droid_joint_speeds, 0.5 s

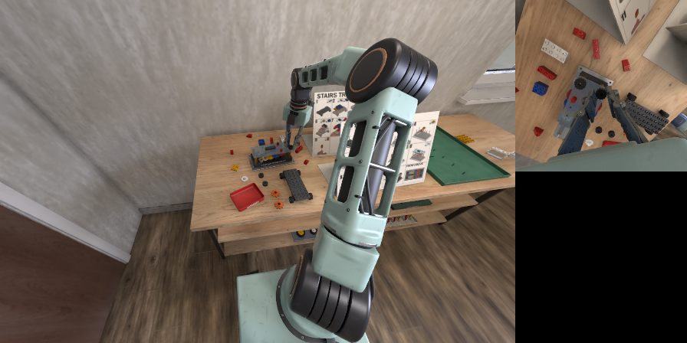R joints 32 41 33 79 -23 66 -135, 593 -115 104, 0 -1 -100, -67 -75 0, 23. Torso joints 230. Base. Head -8 48. Camera -2 124 605, 66 -9 -74, -14 -99 0

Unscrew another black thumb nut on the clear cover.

[0.12, 0.05, 0.20, 0.01, -0.15, 0.03, -0.90, 0.93, 0.000, 0.000, 0.000, 0.000, 0.00, 0.00]
